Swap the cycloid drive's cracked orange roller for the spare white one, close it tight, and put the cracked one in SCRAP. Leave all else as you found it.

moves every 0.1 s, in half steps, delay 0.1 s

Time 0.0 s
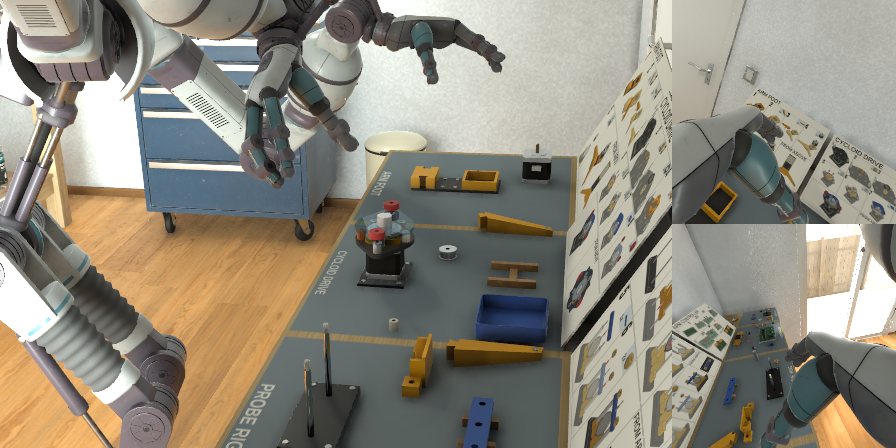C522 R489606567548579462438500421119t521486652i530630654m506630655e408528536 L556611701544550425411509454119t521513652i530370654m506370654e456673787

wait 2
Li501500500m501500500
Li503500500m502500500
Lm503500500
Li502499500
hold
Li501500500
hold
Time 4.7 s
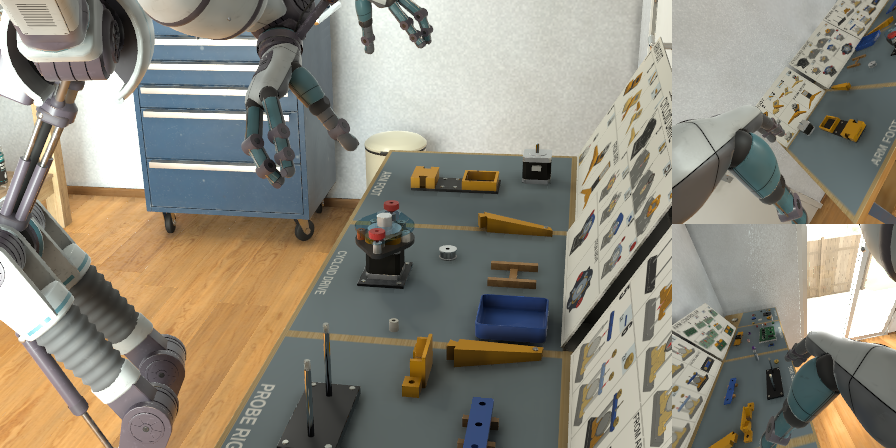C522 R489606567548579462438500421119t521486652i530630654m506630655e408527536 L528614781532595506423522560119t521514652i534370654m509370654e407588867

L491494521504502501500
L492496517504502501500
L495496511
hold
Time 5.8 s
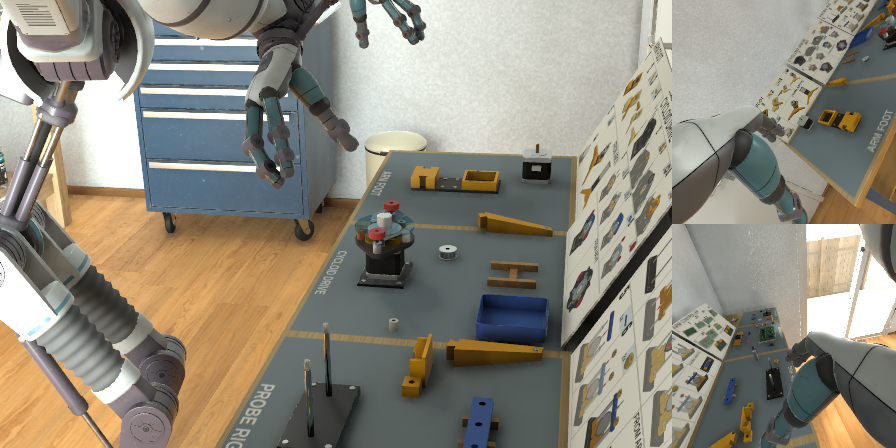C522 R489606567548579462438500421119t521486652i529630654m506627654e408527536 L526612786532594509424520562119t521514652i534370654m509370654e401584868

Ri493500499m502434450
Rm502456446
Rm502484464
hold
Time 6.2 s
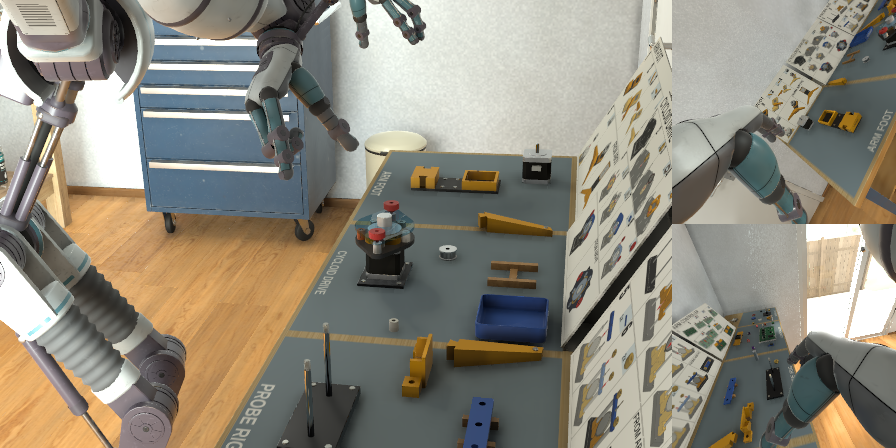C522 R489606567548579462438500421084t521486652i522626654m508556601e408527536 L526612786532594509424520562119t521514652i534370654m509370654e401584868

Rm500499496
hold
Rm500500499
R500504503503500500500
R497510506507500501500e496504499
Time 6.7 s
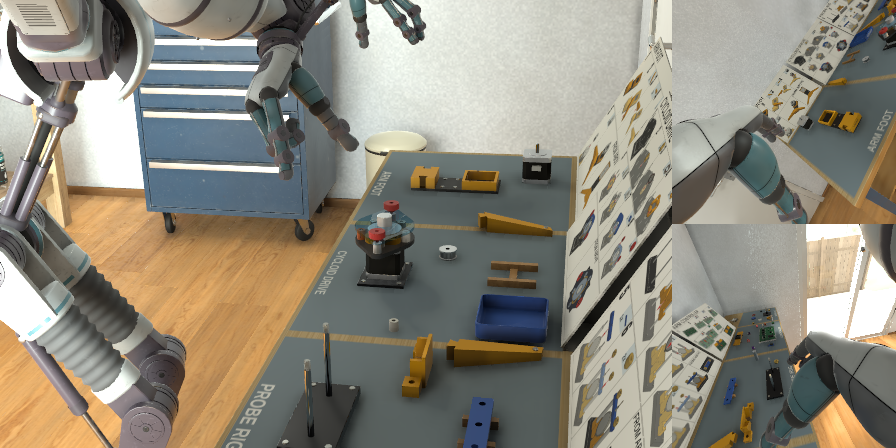C522 R489606568548579462438500421083t521486652i522626654m508554593e408527536 L526612786532594509424520562119t521514652i534370654m509370654e402584868

R496516510511500503500e493504499
R496522516516500504500e493506496
R493528521521502504500e491508495
R494532527526502505500e488510492
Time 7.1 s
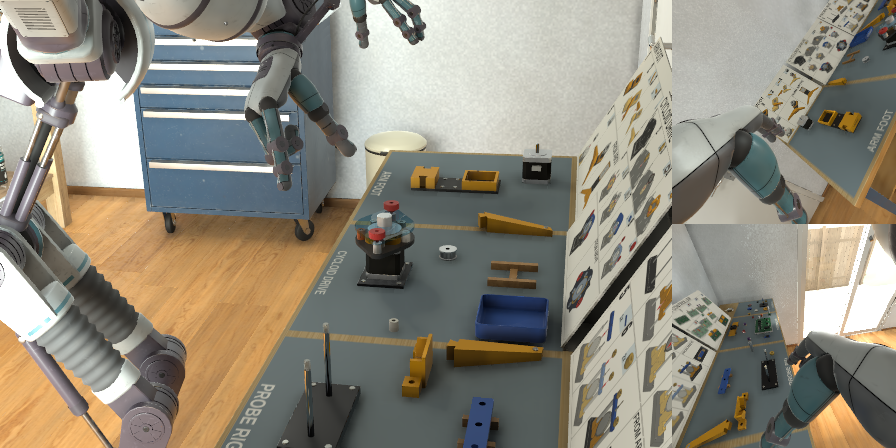C522 R488610571547583470438506422083t521486652i522626654m508554593e407529536 L526612786532594509424520562119t521514652i534370654m509370654e402584868

R492534534531502505500e486514492
R491536541534502505500e483514492
R491536550540502505500e481516491
R491536561545504505500e480520489
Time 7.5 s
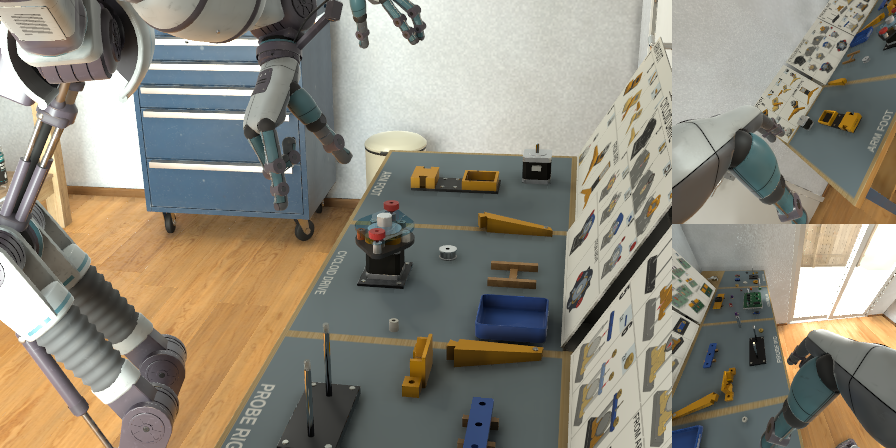C522 R486618580543589489436522426083t521486652i522625654m508554593e405531534 L526612786532594509424520562119t521514652i534370654m509370654e402584868

R493530568548504502500e480522489
R495526578551506502500e481526488
R498516586557508502500e480524489
R499508593559510501500e480530486
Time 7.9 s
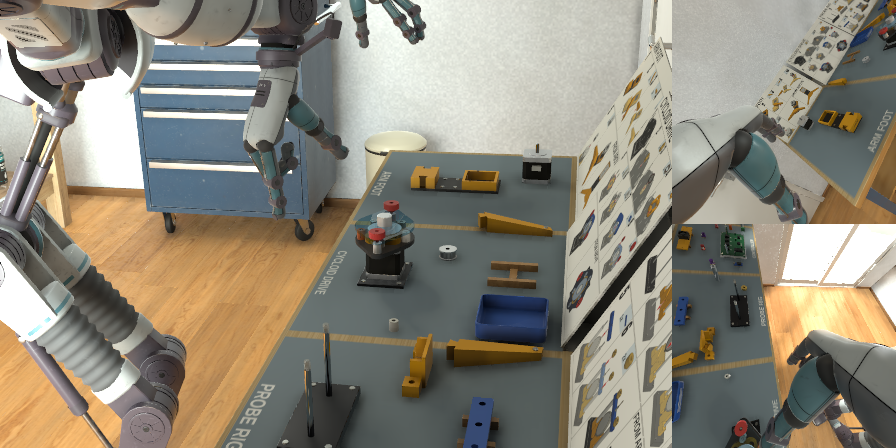C522 R485625597542588520432545442083t521486652i522625654m508554593e402535532 L526612786532594509424520562119t521514652i534370654m509370654e402584868

R504496598561514500500e480532486
R509484600564516500500e483536486
R516470601566518500500e483534486
R522454599568522498500e483538486
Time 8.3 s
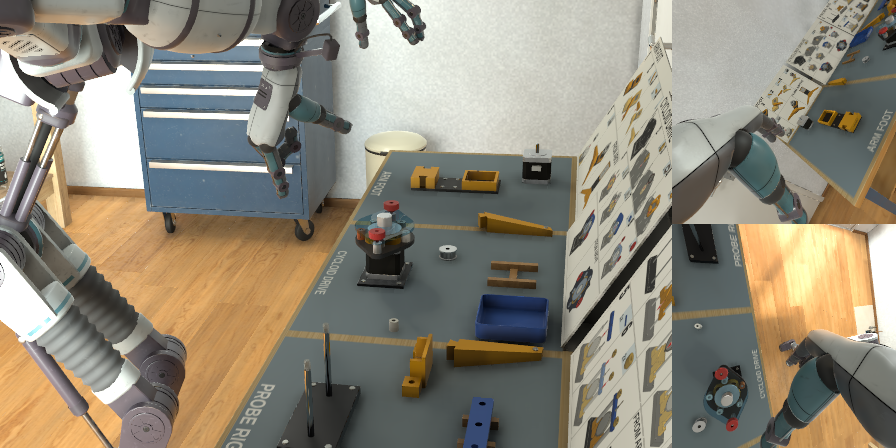C522 R486622619547572551428564475083t521486652i522625654m508554593e399541530 L526612786532594509424520562119t521514652i534370654m509370654e402584868

R532440591569526497500e483542486
R541428581569528497500e487542488
R550418570568532498500e491542489
R556410557568536501500e493540490
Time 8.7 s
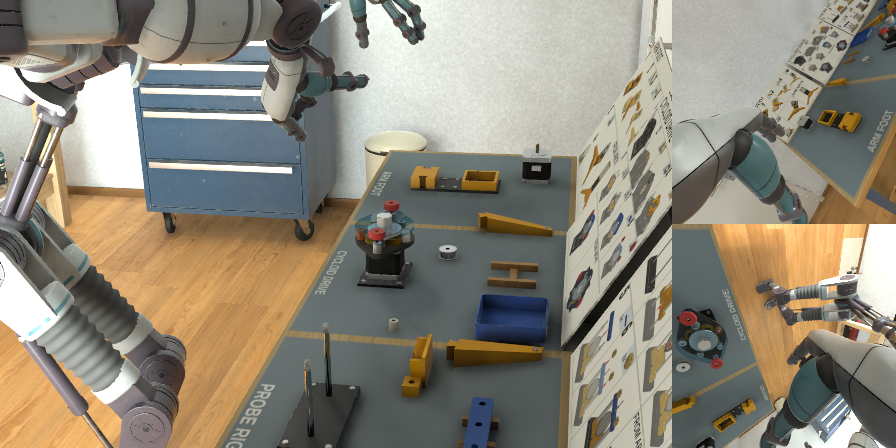C522 R494607639560541568429566524083t521486652i522625654m508554593e396548527 L526612786532594509424520562119t521514652i534370654m509370654e402584868

R563406538567538503500e493540490
R570406520565540504500e498548490
R575410503564542506500e501550490
R580420485560544510500e505546491
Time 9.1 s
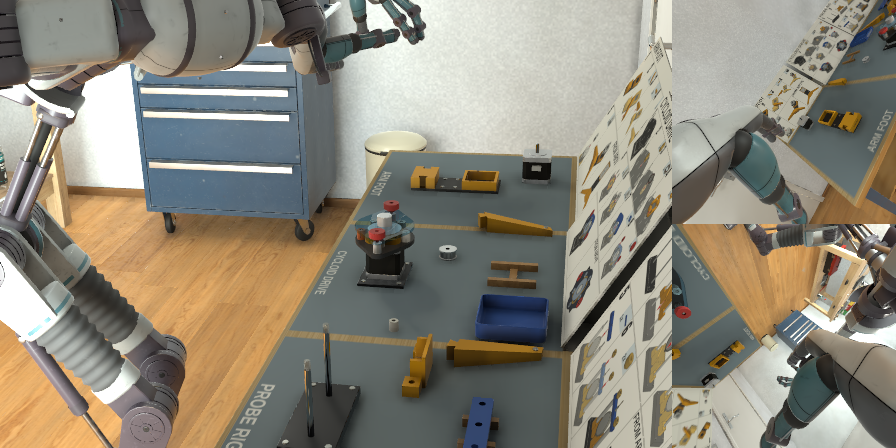C522 R509586646579512560441541570083t521486652i522625654m508554593e396556525 L526612786532594509424520562119t521514652i534370654m509370654e402584868

R580432471555546514500e506538494
R580444460553546517500e508540494
R577460452550546520500e511544494
R572476445546546524500e515546495
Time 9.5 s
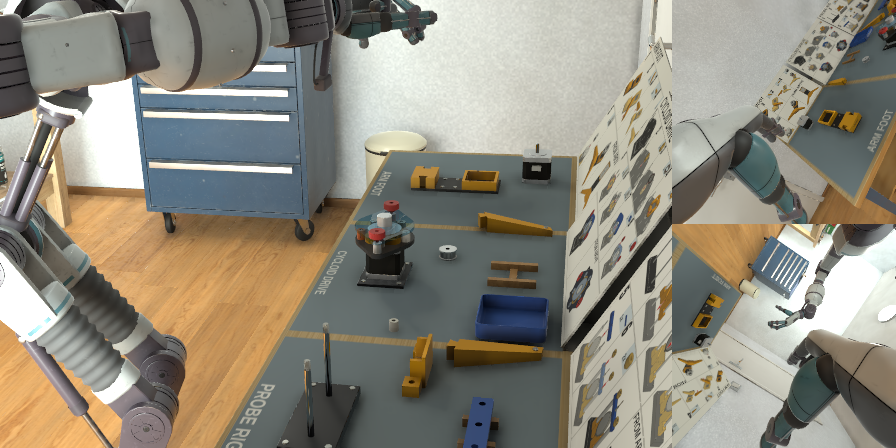C522 R527571637594505533467501594083t521486652i522625654m508554593e397564524 L526612786532594509424520562119t521514652i534370654m509370654e402584868

R565496443542544529500
R558508445539540532500e521540498
R551524449535538536500
R544536454531536540500
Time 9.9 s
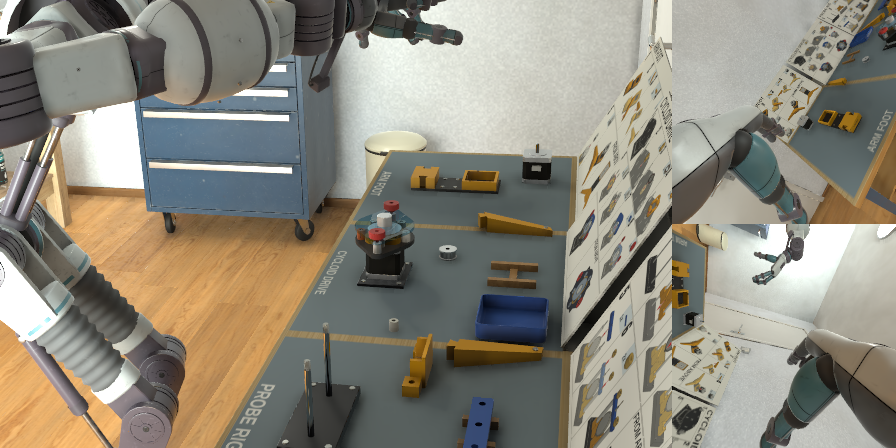C522 R540572624598521507500468595083t521486652i522625654m508554593e400571523 L526612786532594509424520562119t521514652i534370654m509370654e401584868

R533546460526532539500
R520550467523528539500
R511556474521524542500
R502558483518520542500
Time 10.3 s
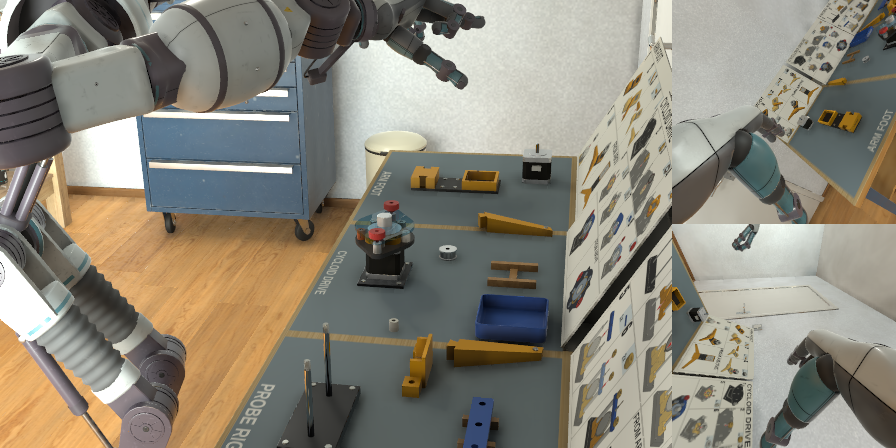C522 R546584615587549492533455583083t521486652i522625654m508554593e404576523 L526612786532594509424520562119t521514652i534370654m509370654e401584868

R496558490514518541500
R489556495511514538500
R483552500509510537500e518512501 Le501500501
R479546505508508535500e518510501
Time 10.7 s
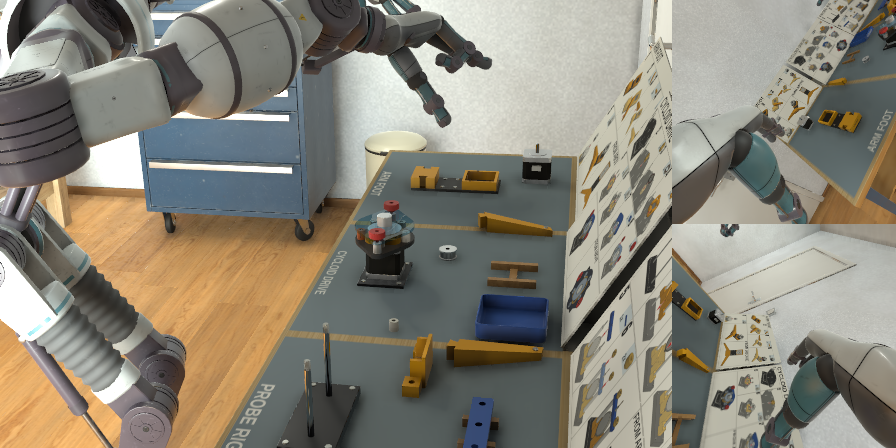C522 R544598613567573490555460573083t521486652i522625654m508554593e409581524 L526612786532594509424520562119t521514652i534370654m509370654e401584868

R476542508508508535500e521512501
R475540509506504531500e516512501
R476530508505502527500e513508501
R479526508503502523500e513506501
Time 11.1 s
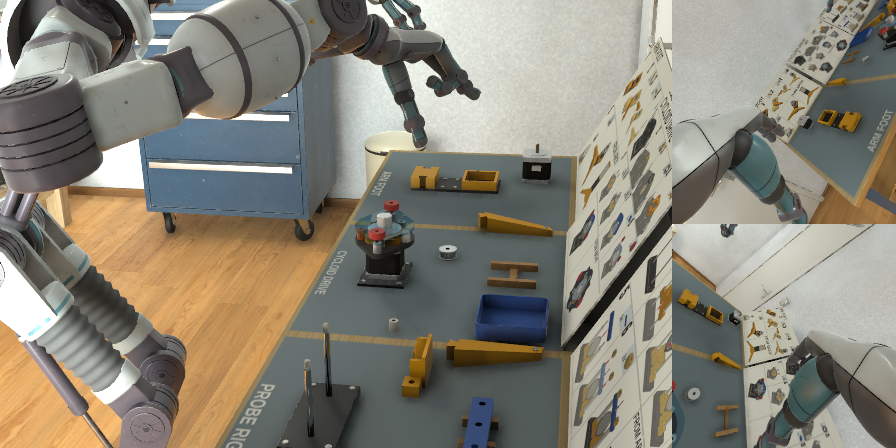C522 R538607614548588492566470569083t521486652i522625654m508554593e412583524 L526613786532594509424520562119t521514652i534370654m509370654e402584868

R482520507503502520500e514504503
R483516506503500517500
R486512506502500513500
R490508504500500508500
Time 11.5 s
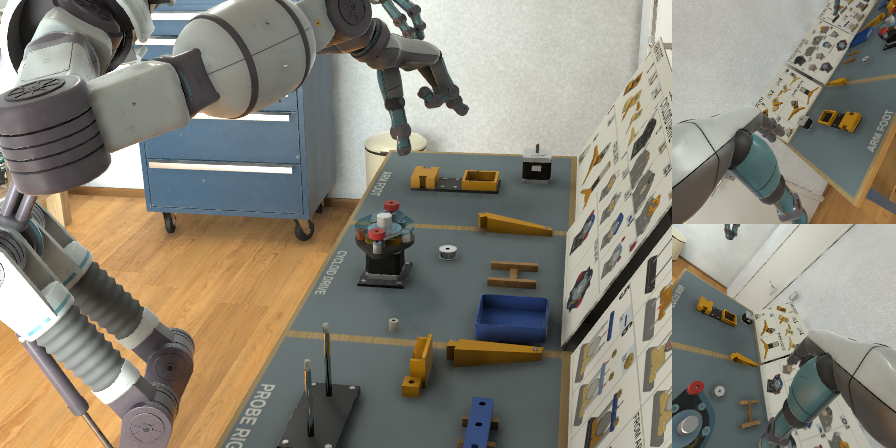C522 R533612616535593494570478568083t521486652i522625654m508554593e414584524 L526612786532594509424520562119t521514652i534370654m509370654e402584868

hold
hold
hold
B499498498
B496493493
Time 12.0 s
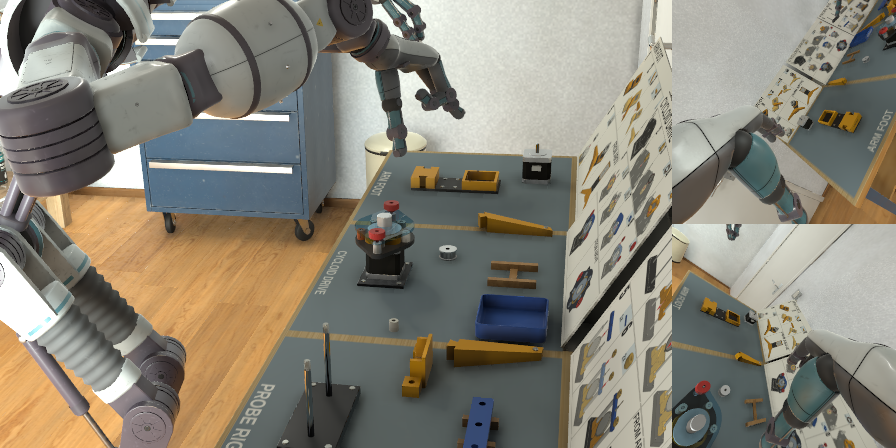C522 R532612616533594494571480568083t521486652i522625654m508554593e415584525 L526612786532594509424520562119t521514652i534370654m509370654e402584868

B491486486
B487480480
R494500492 B484475475
B481471471
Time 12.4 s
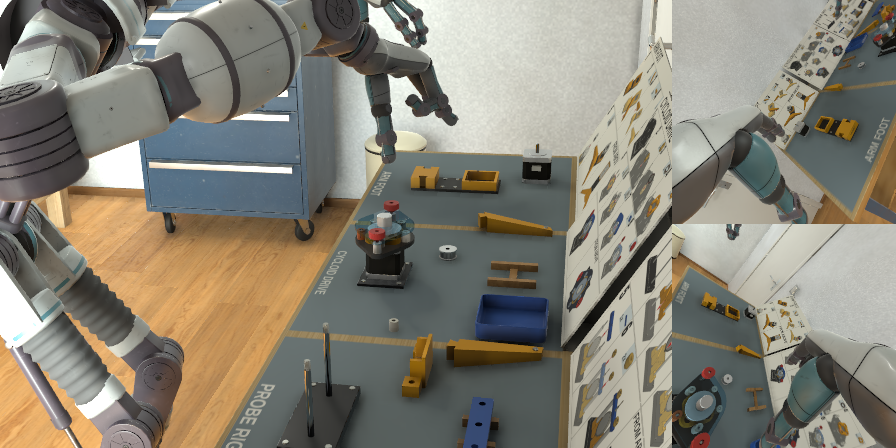C522 R526612606532594492573480565083t521486652i522625654m508554593e406584518 L526613775532595507427520565119t521514652i534370654m509370654e405584861

B479468468
B479466467
B479466467
B479467467
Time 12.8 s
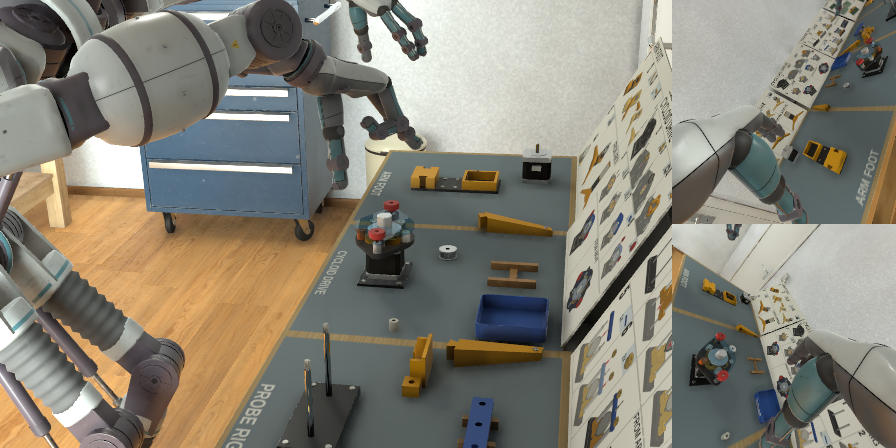C522 R508612577532594489579480558083t521486652i522625654m508554593e380584502 L524613746532595504433520572119t521514652i534370654m509370654e412584844

B480470469
B482473473
B485478477
R502500504499500502500 B489483482
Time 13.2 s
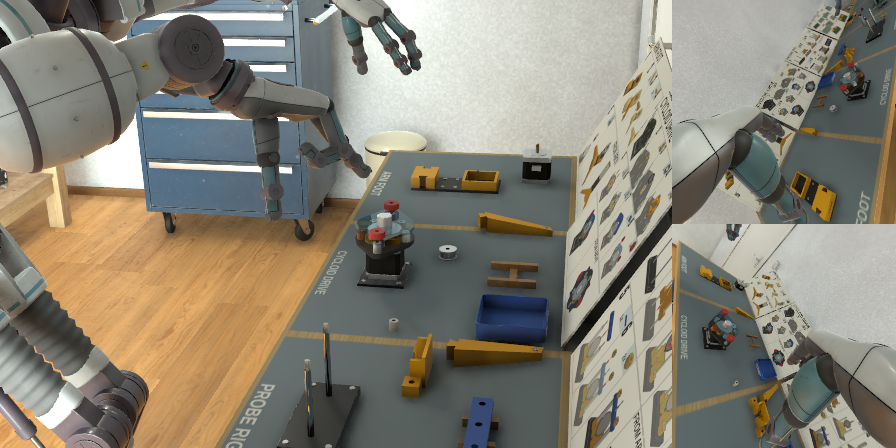C522 R488612551531594487584480550083t521486652i522625654m508554593e353584489 L520612718533594502440519578119t521514652i534370654m509370654e417585826

B494489489
B498495496
hold
hold
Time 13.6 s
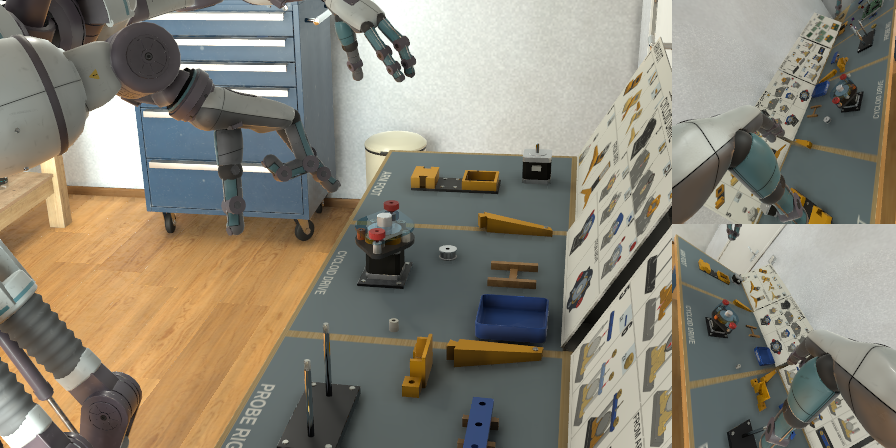C522 R479612541530594485586480547083t521486652i522625654m508554593e343584484 L517612707533594501443519580119t521514652i534370654m509370654e419585819

hold
hold
hold
hold
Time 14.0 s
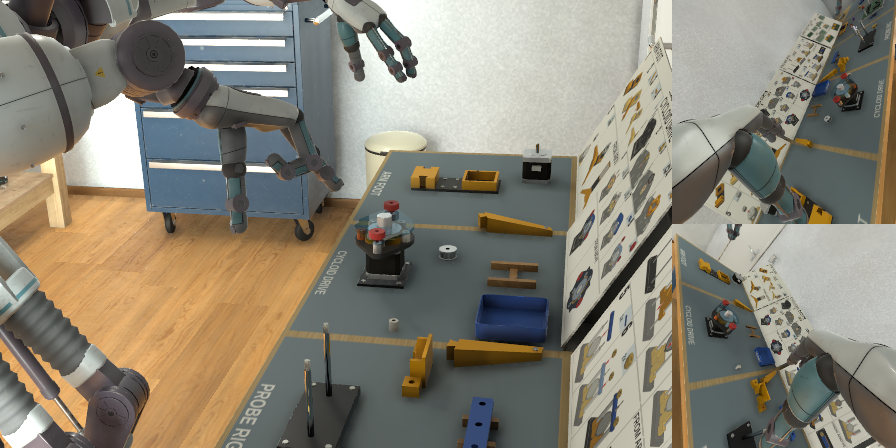C522 R480612542530594485586480547083t521486652i522625654m508554593e344584484 L518612708533594500443520580119t521514652i534370654m509370654e419584819

hold
hold
hold
E501500
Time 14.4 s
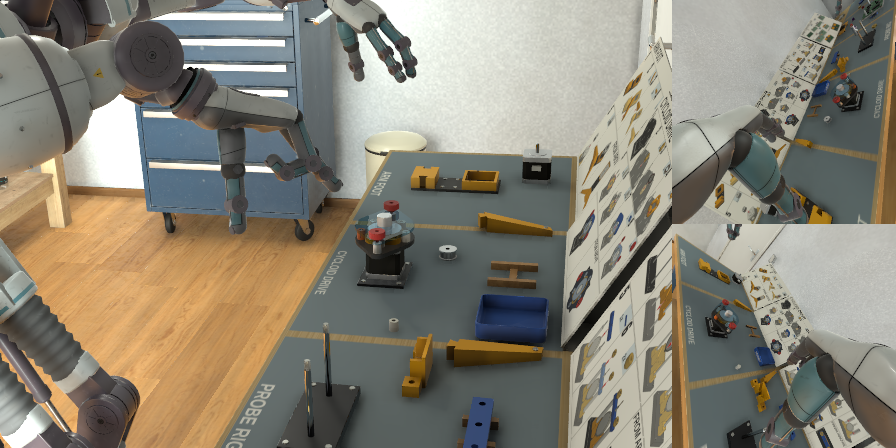C522 R480612542530594485586480547083t521486652i522625654m508554593e343584484 L518612708533594500443520580119t521514652i534370654m509370654e419584819

E516497
E544490
E578483
E605477
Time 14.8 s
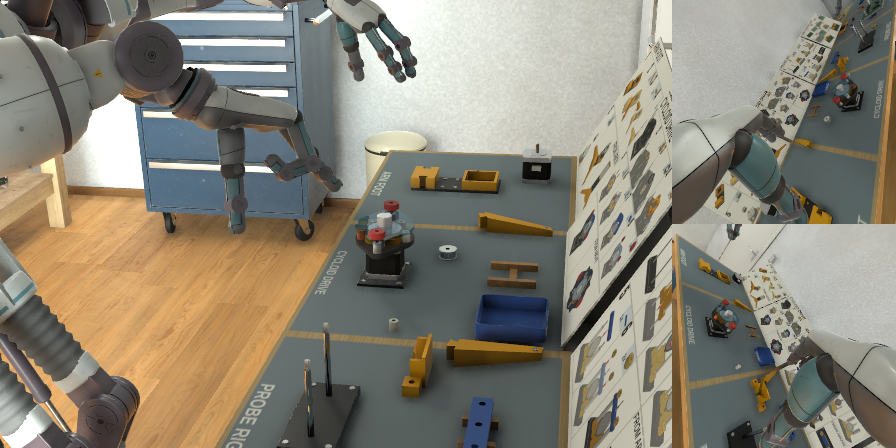C522 R480612542530594485586480547083t521486652i522625654m508554593e343584484 L518612708533594500443520580119t521514652i534370654m509370654e419584819

E617475
E610477
E585482
E550489
